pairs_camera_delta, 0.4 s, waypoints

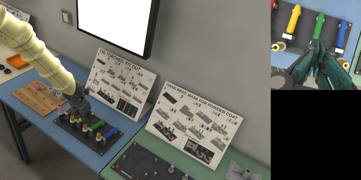R -237 133 1152, 8 57 82, 81 44 -39, 2. Base. Camera 1026, 10 -76 -64

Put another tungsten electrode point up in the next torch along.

position x=+0 y=+3 z=+3 grip=-2 | base forward=+1 left=+0 turn_left=+0.0
